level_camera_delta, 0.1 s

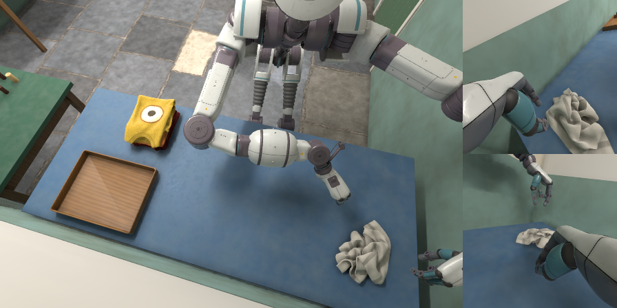R 433 981 228, 36 93 -11, 27 -22 -94, 0, tips 21 51 153, 25 66 154, 9 54 84. L 608 867 -30, -16 99 5, 69 8 72, 20, tips 21 -30 153, 22 -86 155, 9 -54 93. Base. Camera 1053, -2 92 40, 100 2 0

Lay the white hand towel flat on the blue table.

R524491480503508501501t501494501i499506501m500501508 L500500500500500500501t500500500i499500500m500500499 B500500500
